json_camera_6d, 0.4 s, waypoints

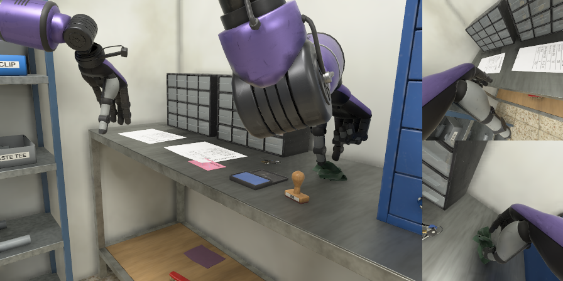R 379 49 1027, -2 98 20, 82 -10 57, 36, tips 26 39 218, 35 126 220, 5 76 129, -17 70 116, -38 68 105. L -350 -64 1174, -1 98 22, -11 21 -97, 168, tips 26 19 216, 37 -182 218, 7 -183 219, -22 -184 213, -49 -181 180. Camera 1207, 1 -98 -22
{"right": {"position": [0.379, 0.049, 1.027], "rotation": [-0.579, -0.178, 0.796, 0.815, -0.100, 0.571], "gripper": 0.036, "thumb": [0.026, 0.039, 0.218], "index": [0.035, 0.126, 0.220], "middle": [0.005, 0.076, 0.129], "ring": [-0.017, 0.070, 0.116], "little": [-0.038, 0.068, 0.105]}, "left": {"position": [-0.350, -0.064, 1.174], "rotation": [0.993, 0.037, -0.108, -0.113, 0.215, -0.970], "gripper": 0.168, "thumb": [0.026, 0.019, 0.216], "index": [0.037, -0.182, 0.218], "middle": [0.007, -0.183, 0.219], "ring": [-0.022, -0.184, 0.213], "little": [-0.049, -0.181, 0.180]}}

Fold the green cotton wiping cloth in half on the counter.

{"right": {"position": [0.379, 0.071, 1.031], "rotation": [-0.579, -0.185, 0.794, 0.815, -0.105, 0.569], "gripper": 0.036, "thumb": [0.026, 0.039, 0.218], "index": [0.035, 0.126, 0.220], "middle": [0.005, 0.076, 0.130], "ring": [-0.017, 0.070, 0.116], "little": [-0.037, 0.068, 0.105]}, "left": {"position": [-0.350, -0.063, 1.175], "rotation": [0.993, 0.038, -0.108, -0.113, 0.215, -0.970], "gripper": 0.168, "thumb": [0.026, 0.019, 0.216], "index": [0.037, -0.182, 0.218], "middle": [0.007, -0.183, 0.219], "ring": [-0.022, -0.184, 0.213], "little": [-0.049, -0.181, 0.180]}}
